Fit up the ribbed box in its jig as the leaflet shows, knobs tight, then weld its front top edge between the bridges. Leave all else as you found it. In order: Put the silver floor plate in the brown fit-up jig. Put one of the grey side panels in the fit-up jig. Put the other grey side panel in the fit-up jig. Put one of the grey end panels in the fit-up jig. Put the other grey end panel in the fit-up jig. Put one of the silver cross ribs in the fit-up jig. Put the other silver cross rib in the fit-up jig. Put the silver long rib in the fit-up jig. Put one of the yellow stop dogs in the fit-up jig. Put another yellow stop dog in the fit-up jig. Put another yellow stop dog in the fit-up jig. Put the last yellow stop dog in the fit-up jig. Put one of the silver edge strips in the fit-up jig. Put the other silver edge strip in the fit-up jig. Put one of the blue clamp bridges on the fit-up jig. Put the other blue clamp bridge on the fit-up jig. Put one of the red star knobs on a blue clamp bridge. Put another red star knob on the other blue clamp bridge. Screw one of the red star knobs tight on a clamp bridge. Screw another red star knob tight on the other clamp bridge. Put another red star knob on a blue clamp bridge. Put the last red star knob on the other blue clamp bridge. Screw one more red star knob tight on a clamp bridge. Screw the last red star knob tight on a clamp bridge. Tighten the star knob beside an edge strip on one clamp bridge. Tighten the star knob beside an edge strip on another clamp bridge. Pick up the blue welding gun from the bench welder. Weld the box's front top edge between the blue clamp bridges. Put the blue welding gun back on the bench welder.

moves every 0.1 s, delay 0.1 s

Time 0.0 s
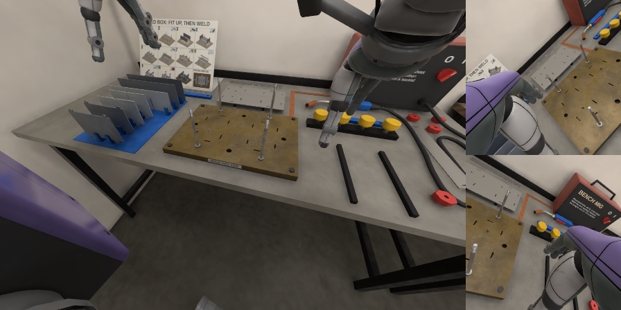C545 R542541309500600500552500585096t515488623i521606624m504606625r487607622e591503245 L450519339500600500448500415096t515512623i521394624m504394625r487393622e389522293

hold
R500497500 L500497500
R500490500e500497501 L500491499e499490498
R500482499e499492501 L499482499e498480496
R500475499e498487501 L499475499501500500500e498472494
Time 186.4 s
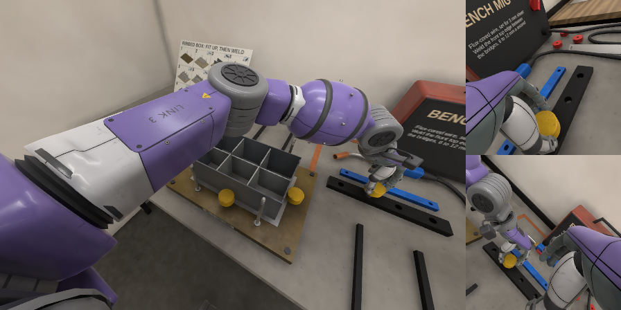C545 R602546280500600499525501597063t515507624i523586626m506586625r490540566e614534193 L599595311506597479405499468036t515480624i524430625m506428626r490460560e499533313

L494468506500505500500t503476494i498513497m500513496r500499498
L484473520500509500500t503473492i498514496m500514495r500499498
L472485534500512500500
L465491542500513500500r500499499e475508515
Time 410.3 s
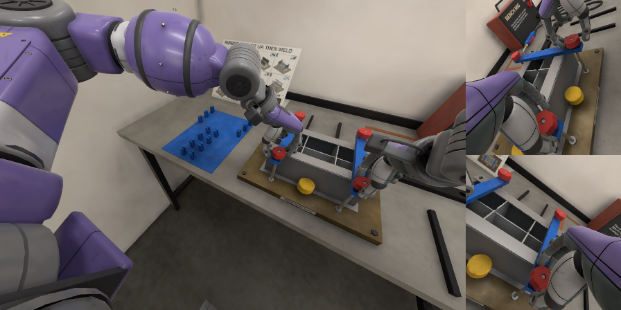C545 R570574299500600500548500588042t515519625i524575625m506575625r490541565e606505222 L529574324500600501403500474041t515481624i524425626m506425625r490460565e431514322

R502500499500455501500r500500501 L501499500501454499500r500500501
R501500500500456501500 L501499500501455499500
R501500501500459501500 L501500500501458500500
R501500501500459501500e507524497 L501500501500458500500
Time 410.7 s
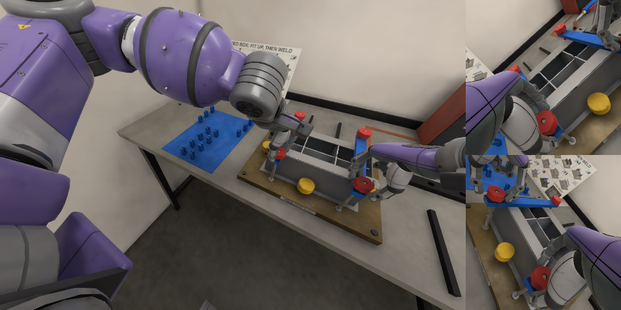C545 R570574298500600499487501599041t515519625i524575625m506575626r490540566e610509211 L529574324501600501437501422041t515481624i524425626m506425625r490460566e440512324

R501500501501458501500e507537506 L500500500500457501500
R501500500500456501500 L500500500500456501500
R502501500500452501500e499534525 L501500500500452501500e548497496
R501500501500446500500 L501501500499446501500e552485488
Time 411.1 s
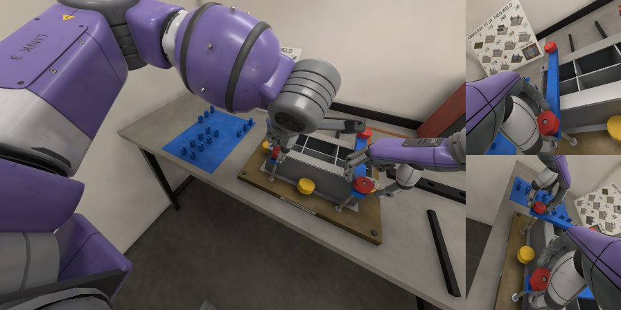C545 R570574299500600499434500575041t515519625i524575625m506575626r490540566e612521213 L529574324501600501492501400041t515481624i524425626m506425625r490460566e457509325

R500501501500443500500 L501501499499443501500e552473480
R500499501501442500500 L500499500500442501500e545476479
R499500500500456500500 L500498500501456500500
R499501501499479500500 L500499500500479500500
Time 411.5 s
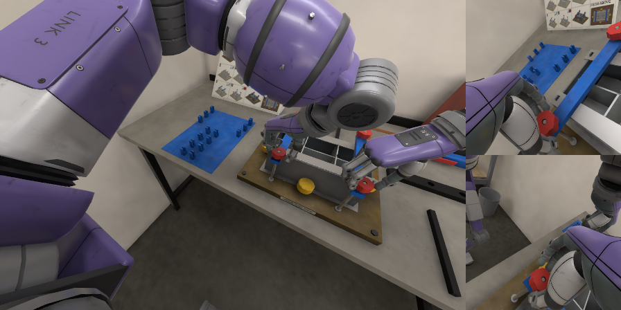C545 R571573299499600500400499505041t515519625i524575625m506575626r490540566e608528230 L529574324500600501566500425041t515481624i524425626m506425625r490460566e477502318

hold
R500500500500499499500 L500500499
R501500499
Rt500501500m500499500 Li500502500
